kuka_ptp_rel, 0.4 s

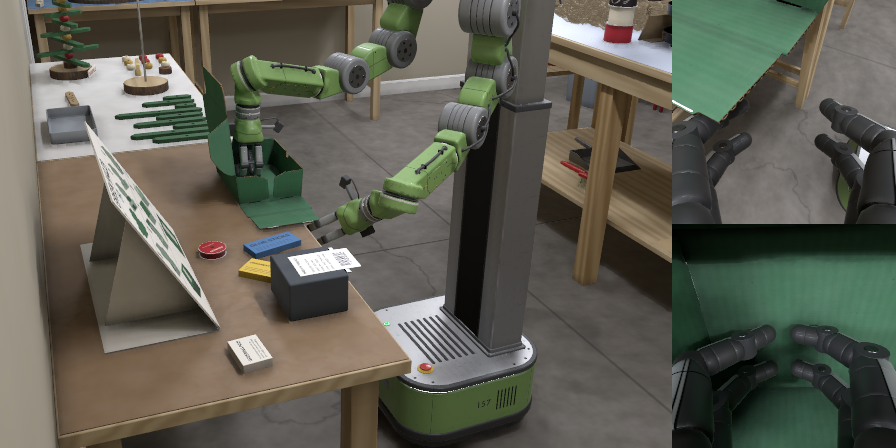R joints -17 19 44 42 43 -126 -27, 599 -40 852, 7 0 -100, 2 100 0, 11, tips 19 -14 139, 18 13 140, -18 13 142, -18 -14 142. L joints 35 -17 65 36 93 -116 28, 493 241 805, 35 -74 -57, -91 -42 0, 61, tips 19 38 147, 18 -39 147, -18 -39 147, -18 38 147. Torso joints 678. Base. Camera 1092 1734 1574, -35 -84 -42, -92 38 1

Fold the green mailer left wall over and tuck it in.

R: PTP_REL {A1 0.08, A2 0.12, A3 -0.15, A4 -0.06, A5 -0.01, A6 0.10, A7 -0.13}
R: GRIP(51.8)
R: SET_thumb({thumb_x 0.1, thumb_y -8.9, thumb_z 1.0})
R: SET_index({index_x 0.0, index_y 12.6, index_z 2.7})
R: SET_middle({middle_x 0.0, middle_y 11.2, middle_z 1.5})
R: SET_ring({ring_x 0.0, ring_y -10.8, ring_z 1.6})
L: PTP_REL {A1 0.48, A2 1.50, A3 0.12, A4 0.41, A5 1.65, A6 -3.23, A7 -4.29}
